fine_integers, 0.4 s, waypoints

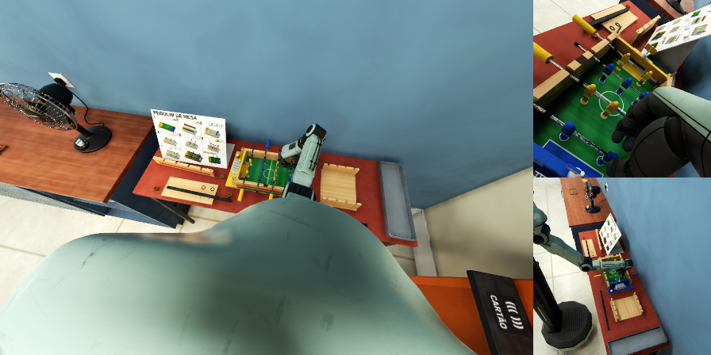R 638 78 94, 2 -17 -98, -16 97 -18, 23, tips 19 35 149, 31 77 150, 8 77 150, -13 48 80. Base. Head 20 62. Camera 90 22 945, 44 16 -88, 34 -94 0
63847,7770,9383,-2478,31090,-2758,2255,1941,3536,14895,3085,7728,14965,780,7674,15022,-1326,4820,7981,0,0,0,3497,10834

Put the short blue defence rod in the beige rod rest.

64061,7231,7078,-2471,31083,-2759,2269,1949,3537,14899,3085,7751,14977,779,7670,15026,-1327,4825,8018,2,0,-1,3495,10833
